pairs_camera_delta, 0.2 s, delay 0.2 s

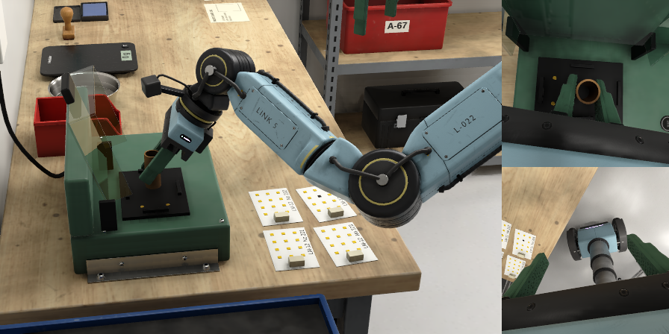R 230 -273 1538, -2 86 50, 57 -40 71, 110. L -160 5 1322, -59 71 39, -2 -50 87, 24. Camera 789, 2 -86 -50

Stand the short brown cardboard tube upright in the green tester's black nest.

L: position x=-1 y=+11 z=+6 grip=-2
